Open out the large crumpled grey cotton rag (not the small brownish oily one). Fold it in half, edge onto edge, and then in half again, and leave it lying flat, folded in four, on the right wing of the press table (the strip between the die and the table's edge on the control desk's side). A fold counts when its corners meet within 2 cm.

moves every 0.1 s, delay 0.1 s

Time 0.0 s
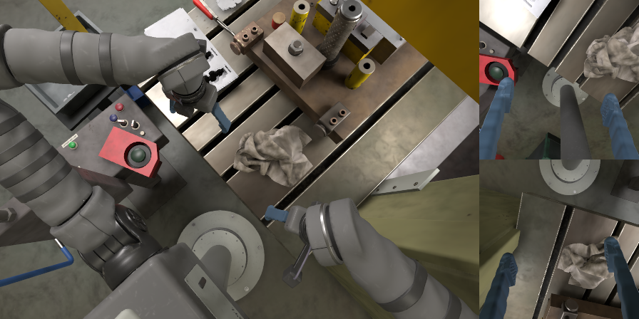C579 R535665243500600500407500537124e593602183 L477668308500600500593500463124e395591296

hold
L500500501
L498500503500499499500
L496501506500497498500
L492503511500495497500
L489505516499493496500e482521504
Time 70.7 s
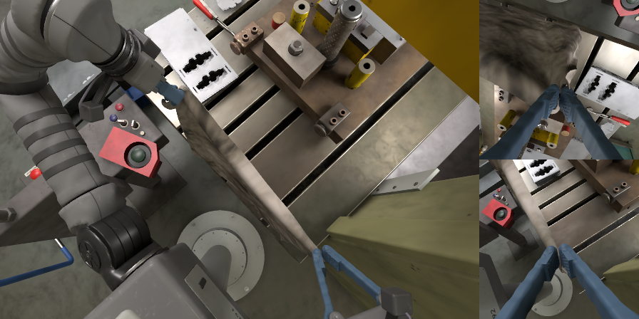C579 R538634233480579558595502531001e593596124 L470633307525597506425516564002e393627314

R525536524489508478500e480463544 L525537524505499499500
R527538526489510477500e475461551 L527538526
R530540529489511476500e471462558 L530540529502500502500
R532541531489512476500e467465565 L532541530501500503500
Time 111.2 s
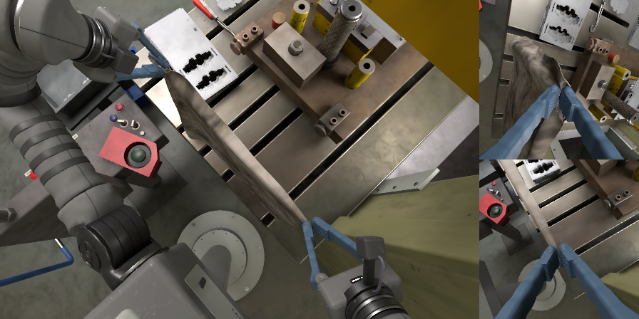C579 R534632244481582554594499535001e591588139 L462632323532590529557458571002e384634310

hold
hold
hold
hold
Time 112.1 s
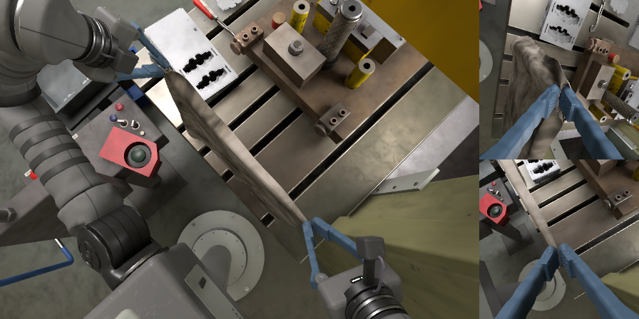C579 R534632244481582554594499535001e591588139 L461632323532590529557458571002e384634310

hold
hold
hold
hold
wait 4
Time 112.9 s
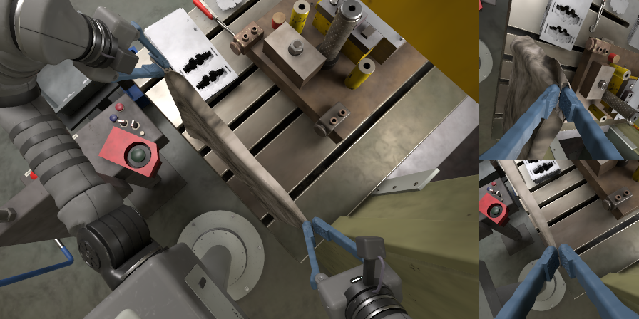C579 R534632244481582554594499535001e591588139 L462632323532590529557458571002e384634310

hold
hold
hold
hold
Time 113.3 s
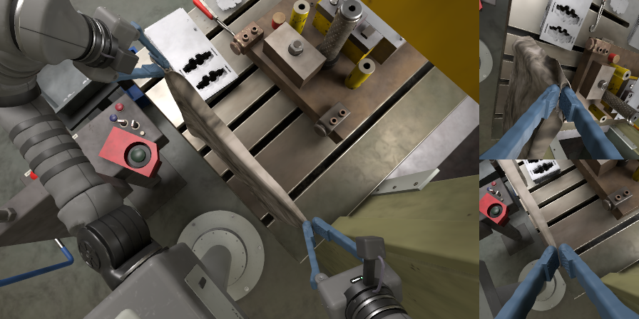C579 R534632244481582554594499535001e591588139 L462632323532590529557458571002e384634310

hold
hold
hold
hold
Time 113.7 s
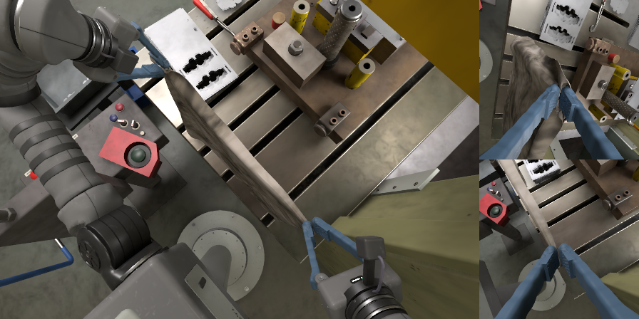C579 R534632244481582554594499535001e591588139 L462632323532590529557458571002e384634310

hold
hold
hold
hold
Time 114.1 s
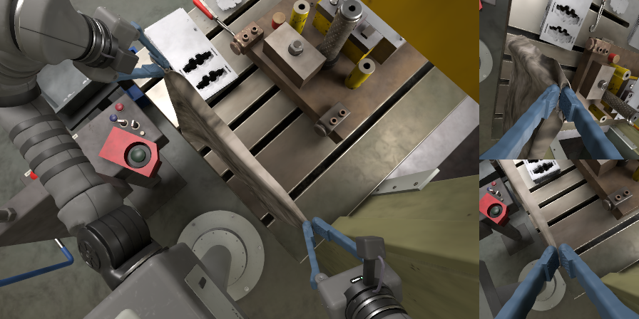C579 R534632244481582554594499535001e591588139 L462632323532590529557458571002e384634310

hold
hold
hold
hold
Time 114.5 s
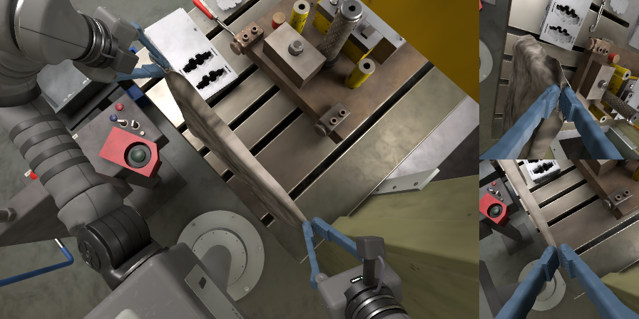C579 R534632244481582554594499535001e591588139 L462632323532590529557458571002e384634310

hold
hold
hold
R500506500 L500510500
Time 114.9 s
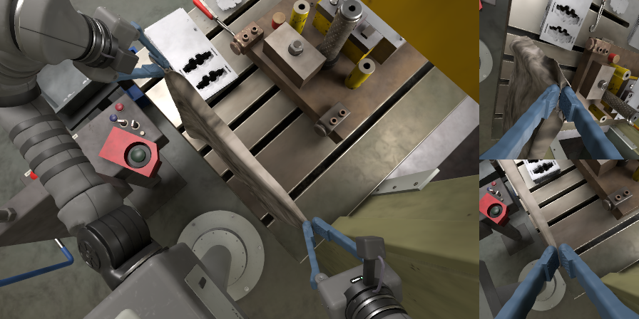C579 R534632244481582554594499535001e591588139 L462632323532590529557458571002e384634310

R501512500 L501520500
R501515500 L501525500
R503514499 L503523499
R507511495500501499500 L507516495500499501500
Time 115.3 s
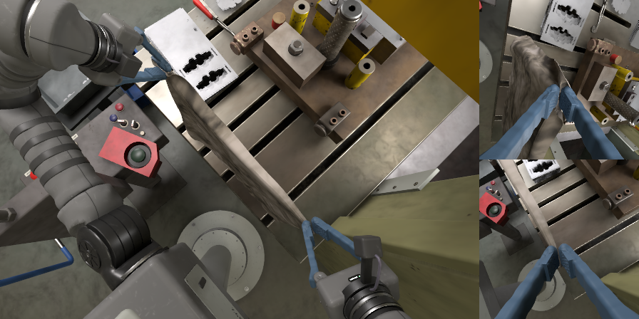C579 R534635244481582554594499535001e592589139 L462636323531590529557458571002e383636309

R513508490500502498500 L512511490501499501500
R521505483499503497500 L521506483502499502500
R526503478499503496500e503511472 L526503479502500502500
R522501482e502509476 L522502482
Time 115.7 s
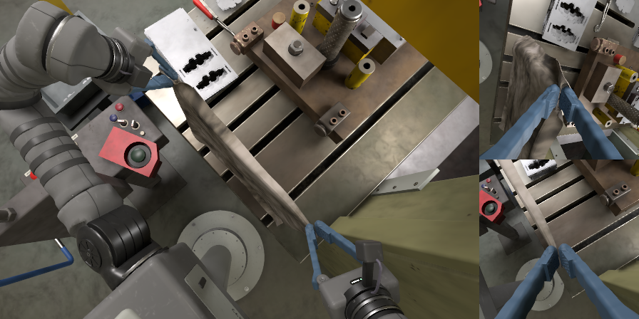C579 R537638242483582554594497534001e593592136 L465640320530591530557458571002e383637310

R514501488 L514501488
L505500495500500500500
hold
hold
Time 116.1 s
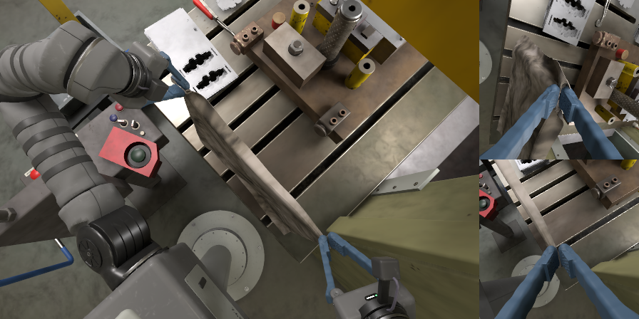C579 R543638237486583554595495532001e594594130 L470641316529591531557458570002e388633312

hold
hold
hold
hold
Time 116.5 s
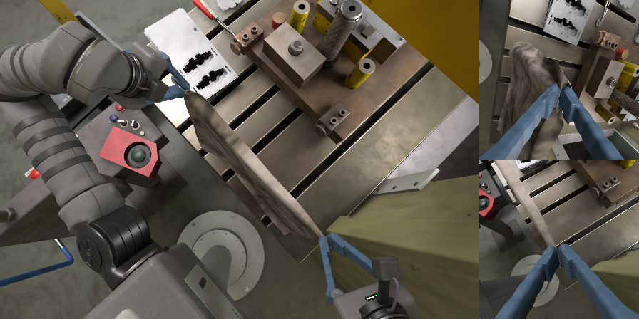C579 R543638237486583554595495532001e594594130 L470641316529591531557458570002e388633312

hold
hold
hold
hold
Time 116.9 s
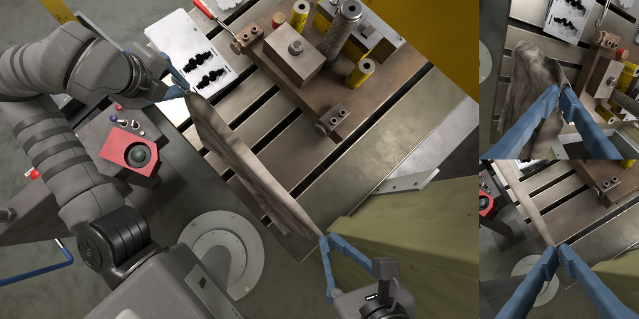C579 R543638237486583554595495532001e593594130 L470641315529591531557458570002e388633312

hold
hold
hold
hold
hold
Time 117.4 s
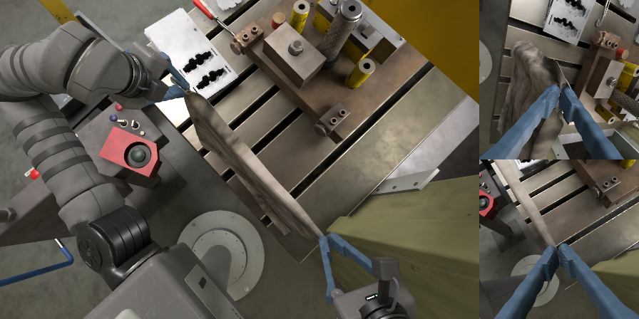C579 R543638237486583554595495532001e593594130 L470641316529591531557458570002e388633312

hold
hold
hold
hold
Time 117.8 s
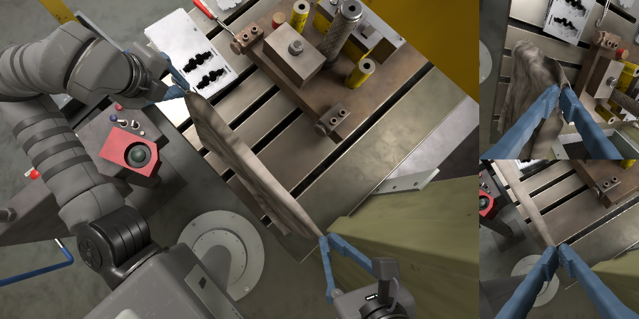C579 R543638237486583554595495532001e593594130 L470641316529591531557458570002e388633312

hold
hold
hold
hold
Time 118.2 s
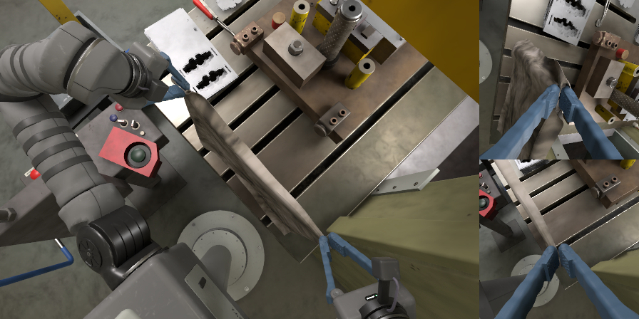C579 R543638237486583554595495532001e594594130 L470641316529591531557458570002e388633312

hold
hold
hold
hold
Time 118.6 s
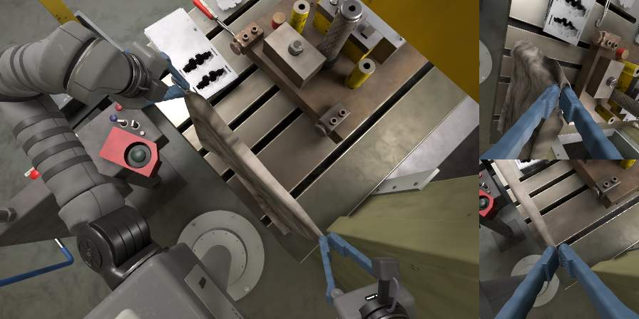C579 R543638237486583554595495532001e593594130 L470641316529591531557458570002e388633312

hold
hold
hold
hold
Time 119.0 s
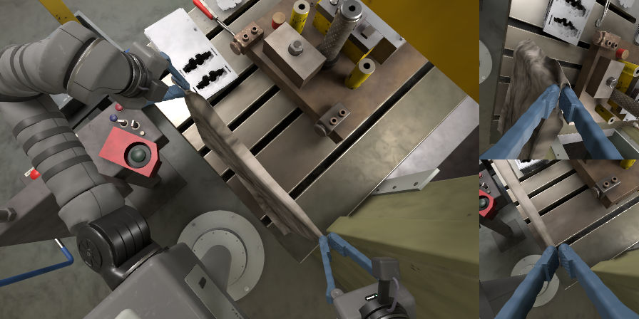C579 R543638237486583554595495532001e593594130 L470641316529591531557458570002e388633312

hold
hold
hold
hold
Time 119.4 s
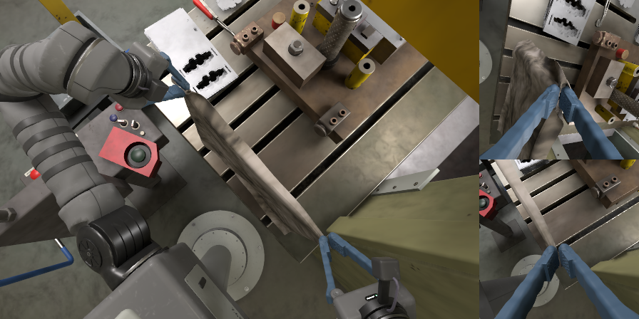C579 R543638237486583554595495532001e593594130 L470641316529591531557458570002e388633312

hold
hold
hold
hold
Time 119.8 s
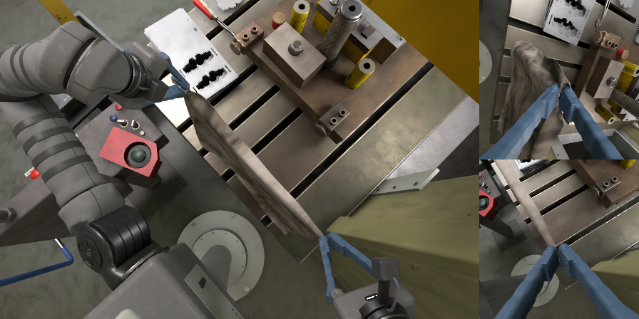C579 R543638237486583554595495532001e593594130 L470641316529591531557458570002e388633312

hold
hold
hold
hold
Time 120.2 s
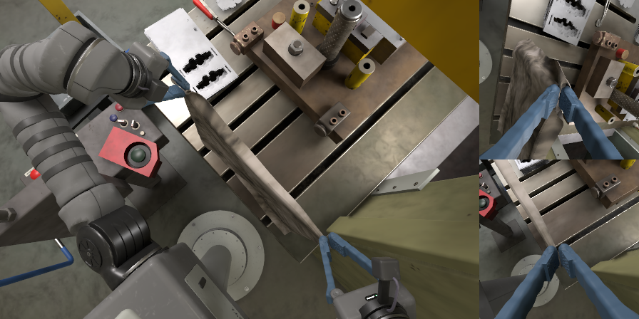C579 R543638237486583554595495532001e593594130 L470641316529591531557458570002e388633312

hold
R500491500 L500497501500499500500
R500482500 L500494501
R499474500 L500492501500498499500
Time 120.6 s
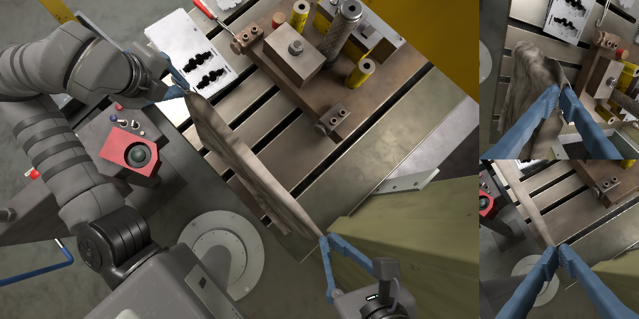C579 R543637237486583554595495532001e593594130 L470640316529591531557458571002e388633312

R499471500 L499491501
R499470501 L499490501500498499500
R500471501e498496505 L499490501499498499500
R500479501e500499505 L499493501
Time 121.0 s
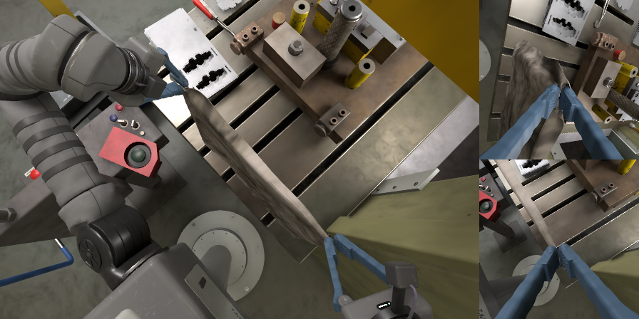C579 R543628237486583554595495532001e592592130 L470638316529590531555458572002e389631313

R500488500
hold
hold
hold
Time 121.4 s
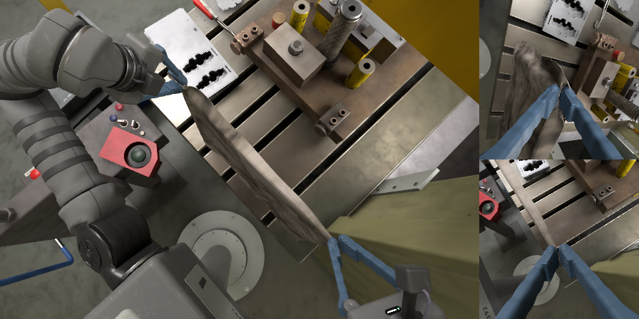C579 R543624237486583554595495532001e592591132 L470636316529591531554458573002e389631313

hold
hold
hold
hold
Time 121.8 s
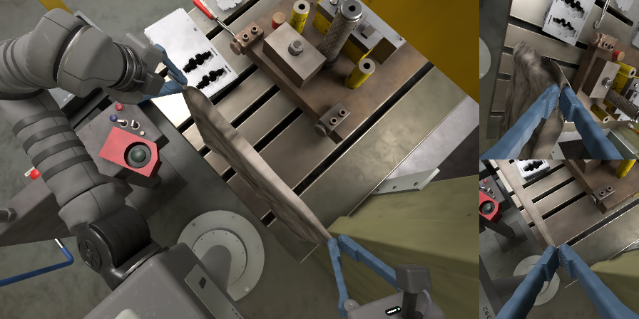C579 R543624237486583554595495532001e592591132 L470636316529591531554458573002e389631313

hold
hold
hold
hold
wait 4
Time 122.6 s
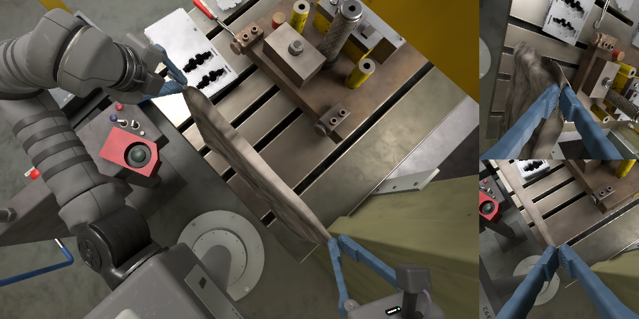C579 R543624237486583554595495532001e592591132 L470636316529591531554458573002e389631313

hold
hold
hold
hold
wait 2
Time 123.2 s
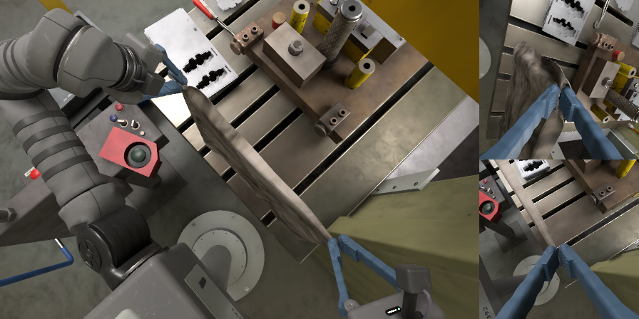C579 R543624237486583554595495532001e592591132 L470636316529591531554458573002e389631313

hold
hold
hold
hold
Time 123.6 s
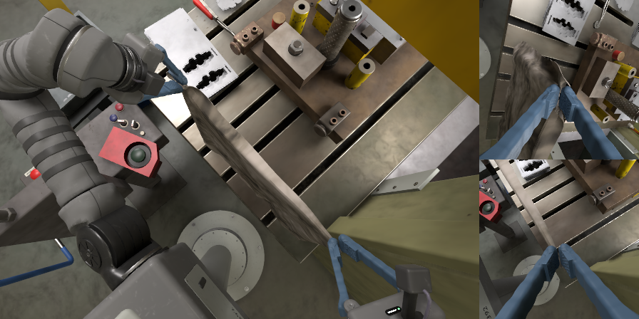C579 R543624237486583554595495532001e592591132 L470636316529591531554458573002e389631313

hold
hold
hold
hold
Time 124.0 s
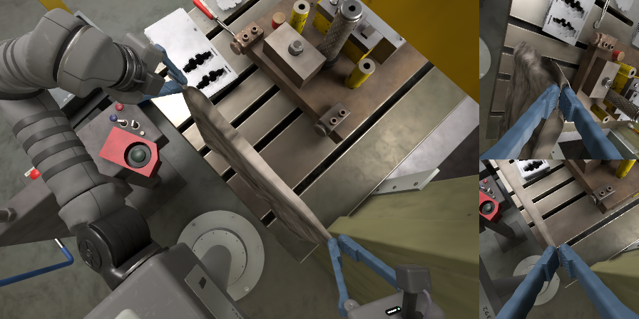C579 R543624237486583554595495532001e592591132 L470636316529591531554458573002e389631313

hold
hold
hold
hold
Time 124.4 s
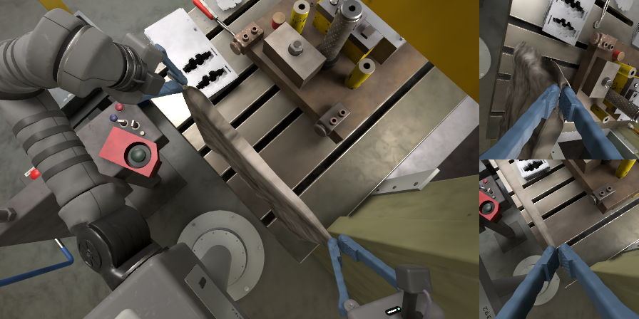C579 R543624237486583554595495532001e592591132 L470636316529591531554458573002e389631313

hold
hold
hold
hold
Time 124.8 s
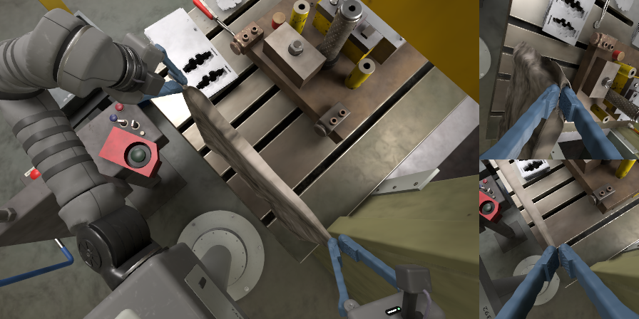C579 R543624237486583554595495532001e592591132 L470636316529591531554458573002e389631313

hold
hold
hold
hold
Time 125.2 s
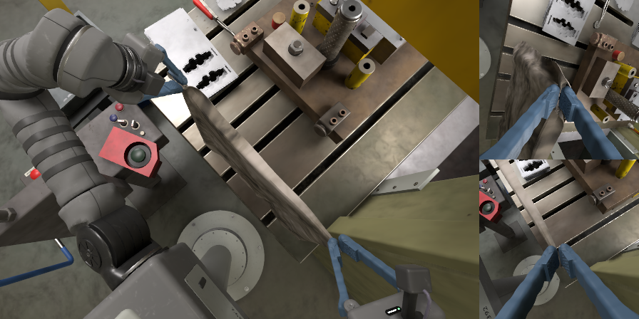C579 R543624237486583554595495532001e592591132 L470636316529591531554458573002e389631313

hold
hold
hold
R482502519 L482501519498502498500
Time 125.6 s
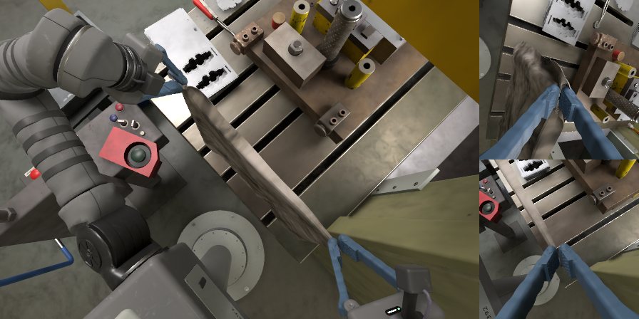C579 R543624237486583554595495532001e592591132 L470636316529591531554458573002e389631313

R466504536e488477542 L465502537496503496500
R456507545e483473552 L456504545493505493500
R459509541e482476547 L459508541493505493500
R471511527e488485533 L473516526
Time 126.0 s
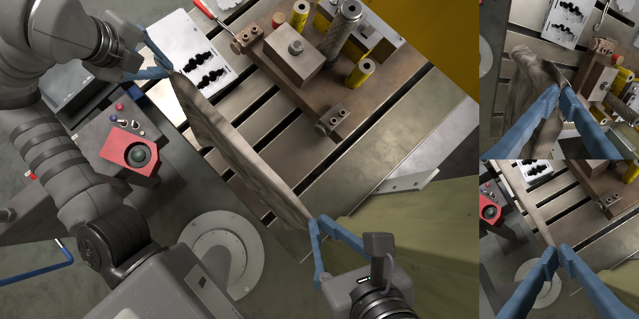C579 R533625247486583554595495532001e589586141 L461637326534591525555459573002e383637309

R481513517e493493521 L483525515500501499500
R488514510e498498512 L490533508502499502500
R495513504e501501505 L496534502504499503500
R503510497e505505496 L504526496504499503500
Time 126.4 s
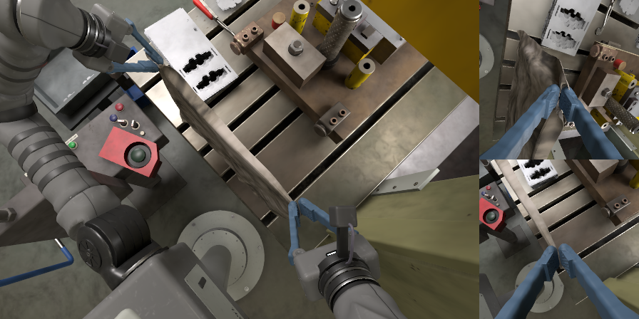C579 R527629253486583554595495532001e586582150 L455644331536590523556459572002e376645304

R512506490e509509487 L513517489504499503500
R522503482e513515476 L523509482503499503500
R529502476e516518469 L531505477503499503500
R532502474500500499500e514519466 L533503475
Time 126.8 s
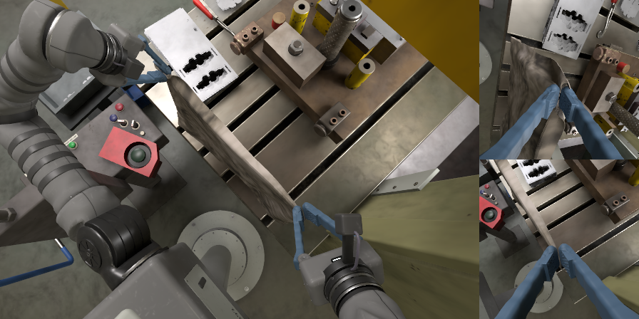C579 R531631250486583554595495532001e588584148 L459650328532591527556458571002e375646303

R532502474500500498500e511517467 L534501476
R531502476499501496500 L533500477
R529502477499501496500 L532500479
R521501483 L524500484
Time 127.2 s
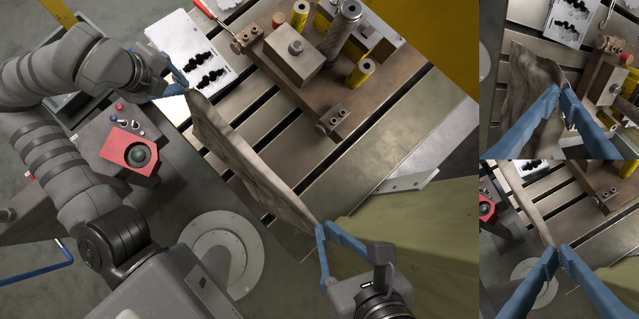C579 R541632242488583554595493531001e592590137 L470650320531591529556458571002e381640308

R513500490 L514500491
hold
hold
hold
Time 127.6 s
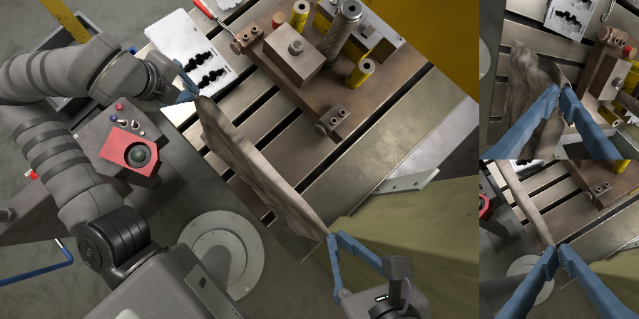C579 R545632239490583554595491531001e593593132 L474651317531591529557458571002e385637311

hold
R500500500500500499500
hold
hold
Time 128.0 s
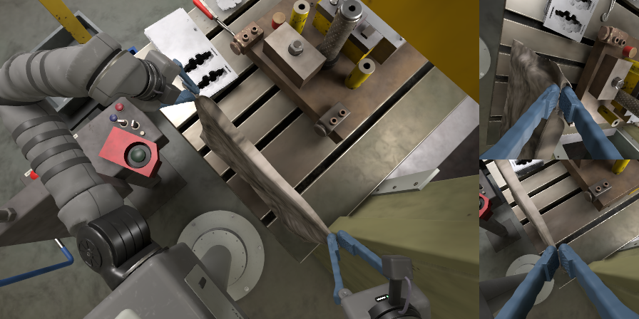C579 R545632238490584554595491531001e593593132 L474651317531591529557458571002e385637311

hold
hold
hold
hold
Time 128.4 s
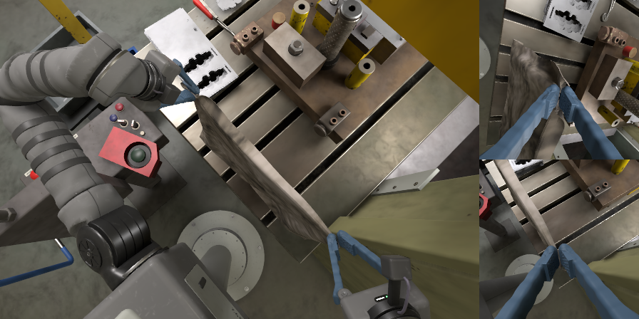C579 R545632238491584554595490531001e593593132 L474651317531591529557458571002e385637311

hold
hold
hold
hold
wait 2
